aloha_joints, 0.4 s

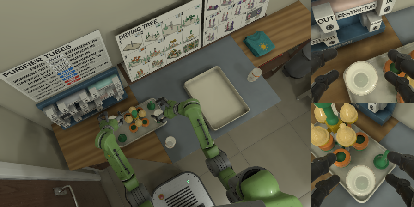R joints -1 -18 79 61 63 -108 88, 592 -74 190, 48 47 -74, 70 -71 0, 71, tips 18 -44 147, 18 43 147, -18 43 146, -18 -43 146. L joints 4 -1 64 56 47 -97 96, 684 167 174, 62 -25 -74, -38 -93 0, 70, tips 18 43 147, 18 -43 146, -18 -43 147, -18 43 146. Torso joints 729. Base. Camera 262 109 1397, 29 -15 -95, -47 -88 -1
[0.074, -0.013, 1.116, 0.983, 0.824, -1.695, 1.682, 0.56, 0.018, 0.043, 0.147, 0.018, -0.043, 0.146, -0.018, -0.043, 0.147, -0.018, 0.043, 0.146, -0.010, -0.319, 1.381, 1.070, 1.093, -1.887, 1.542, 0.56, 0.018, -0.044, 0.147, 0.018, 0.043, 0.147, -0.018, 0.043, 0.146, -0.018, -0.043, 0.146, 0.729, 0.000, 0.000, 0.000]

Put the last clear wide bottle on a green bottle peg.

[0.066, 0.020, 1.273, 0.941, 0.942, -1.900, 1.789, 0.56, 0.018, 0.043, 0.147, 0.018, -0.043, 0.146, -0.018, -0.043, 0.146, -0.018, 0.044, 0.146, 0.157, -0.405, 1.453, 1.113, 1.124, -1.939, 1.571, 0.56, 0.018, -0.044, 0.147, 0.018, 0.044, 0.147, -0.018, 0.043, 0.146, -0.018, -0.043, 0.146, 0.729, 0.000, 0.000, 0.000]
